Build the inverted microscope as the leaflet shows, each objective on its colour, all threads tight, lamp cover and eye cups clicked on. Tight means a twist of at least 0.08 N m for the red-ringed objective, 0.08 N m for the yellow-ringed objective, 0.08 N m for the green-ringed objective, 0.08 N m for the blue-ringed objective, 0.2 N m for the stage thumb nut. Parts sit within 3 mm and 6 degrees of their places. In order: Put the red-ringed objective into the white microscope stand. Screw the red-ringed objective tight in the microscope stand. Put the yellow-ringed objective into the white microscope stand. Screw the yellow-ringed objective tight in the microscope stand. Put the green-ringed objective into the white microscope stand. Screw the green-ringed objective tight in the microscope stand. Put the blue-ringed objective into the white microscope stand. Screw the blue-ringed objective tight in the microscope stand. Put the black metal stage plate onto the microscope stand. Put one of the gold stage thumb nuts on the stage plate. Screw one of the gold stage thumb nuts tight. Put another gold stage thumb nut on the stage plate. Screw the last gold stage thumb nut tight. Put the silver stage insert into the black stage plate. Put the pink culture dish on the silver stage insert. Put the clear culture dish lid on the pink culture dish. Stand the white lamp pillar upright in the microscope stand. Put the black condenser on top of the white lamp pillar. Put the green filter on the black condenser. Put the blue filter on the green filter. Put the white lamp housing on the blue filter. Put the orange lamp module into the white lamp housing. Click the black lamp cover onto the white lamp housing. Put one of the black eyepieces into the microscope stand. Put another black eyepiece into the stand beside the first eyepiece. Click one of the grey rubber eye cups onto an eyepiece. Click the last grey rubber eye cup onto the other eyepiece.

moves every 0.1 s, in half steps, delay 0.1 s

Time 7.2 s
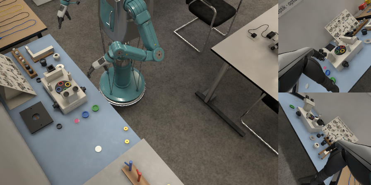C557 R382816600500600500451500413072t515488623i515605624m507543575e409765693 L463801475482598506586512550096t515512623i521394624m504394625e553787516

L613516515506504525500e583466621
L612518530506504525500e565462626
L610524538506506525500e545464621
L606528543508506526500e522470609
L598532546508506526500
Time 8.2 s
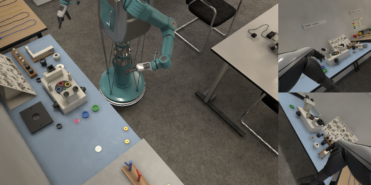C557 R382816601500600500451500413072t515488623i515605624m507543575e409765693 L514815493442580517576545546096t515512623i521394624m504394625e567775561

L572562550508508520500
L557556543507506517500
L542544531504506512500
L521526518
hold
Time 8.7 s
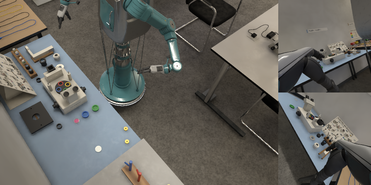C557 R382816601500600500451500413072t515488623i515605624m507543575e409765693 L533828504430568522569556546096t515512623i521394624m504394625e565778560

hold
L497502501502502501500
hold
hold
hold
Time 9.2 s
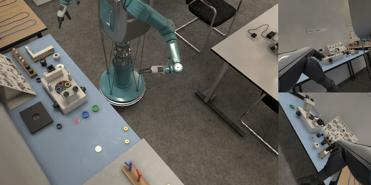C557 R382816601500600500451500413072t515488623i515605624m507543575e409765693 L533829505430567524570556545096t515512623i521394624m504394625e565778559

hold
hold
B501501504
B505503513
B510505525
B514508536
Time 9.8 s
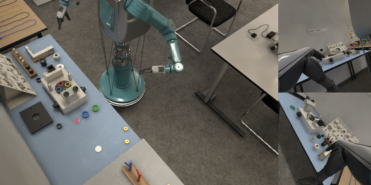C557 R380816594500600500455500411072t515488623i515605624m507543575e404765687 L536829505429567521568556548096t515512623i521394624m504394625e566778559

B517511546
B520513555
B523514563
B526516568
B527517572
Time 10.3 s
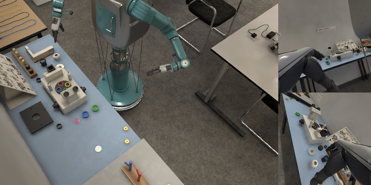C557 R378816557500600500476500403072t515488623i515605624m507543575e381765653 L549829504426567505555556562096t515512623i521394624m504394625e566778564

B527518575
B527518575
B527517574
B526516570
B524515565
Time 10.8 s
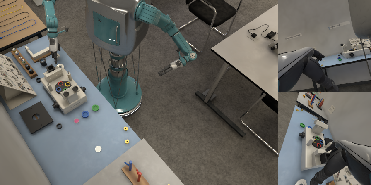C557 R387816510500600501504501400072t515488623i515605624m507543575e362765603 L566829508428567484536556575096t515512623i521394624m504394625e566778571

B521514558
B518512550
B515509540
B511506530
B507504519
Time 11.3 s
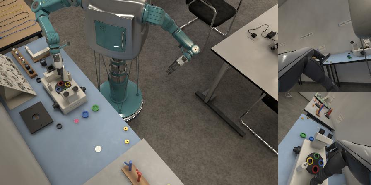C557 R399816482500600501522501403072t515488623i515605624m507543575e359765570 L576830513432567471521556580096t515512623i521394624m504394625e564778574

hold
hold
hold
hold
hold
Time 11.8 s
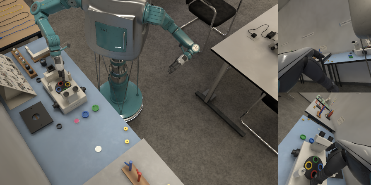C557 R400816481500600500523500403072t515488623i515605624m507543575e358765568 L577829513432567471521556580096t515512623i521394624m504394625e564778575

hold
hold
hold
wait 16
R472500514500510500500t500504501i500491502
R442500527500520500500t500509502i500485502
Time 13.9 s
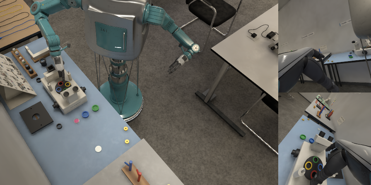C557 R400816481500600500523500403071t515488623i515605624m507543575e358763569 L577829513432567471521556580096t515512623i521394624m504394625e564778575

R424500537500526500500t500511501i500484501
R418498542500530500500t500513500i500488500
R428498539500528500500t500511500i500489500
R441502531500524500500t500511500i500488500e499458534
R447504526502524501500t500512500i500490500e519512549
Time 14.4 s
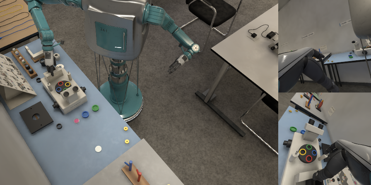C557 R382816490500600500501500400046t515503624i515586625m507543575e352743577 L577829513432567471521556580096t515512623i521394624m504394625e564778574

R438504532502528501500t500511500i500495500
R428504539500532500500t500499500i500499500
R418506542499536502500t500508499i501488498m500500498e544534564
R418506542501538503500t499500500i500499500m500500499e546540556
R420510542502538501500t500504500
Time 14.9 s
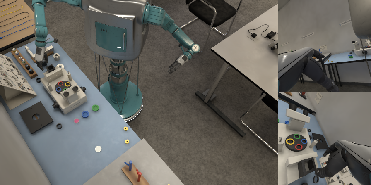C557 R362817500500600500471500404027t515515624i516571625m507544574e363751595 L577829513432567471521556580096t515512623i521394624m504394625e564778575

R423516541500538500500t500502500m500500501
R422520543499538502500
R421520545501538503500
R420522549502536501500
R424526550500536500500
